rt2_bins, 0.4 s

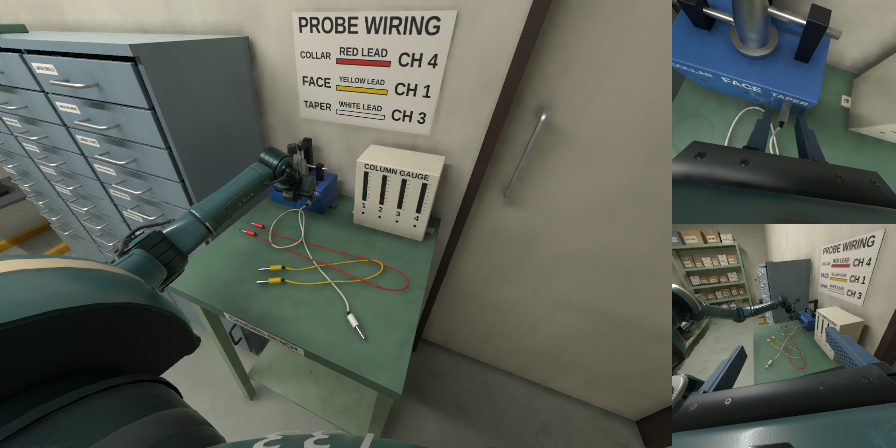R 438 -159 1172, 12 98 -12, 98 -10 14, 110. L 627 454 899, 61 11 -79, 18 -98 0, 33. Base. Head 30 38. Camera 104 44 1314, 68 40 -62, 51 -86 0

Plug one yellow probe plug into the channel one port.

0 128 128 128 128 128 128 0 82 115 158 129 126 187 180 128 128 128 128 128
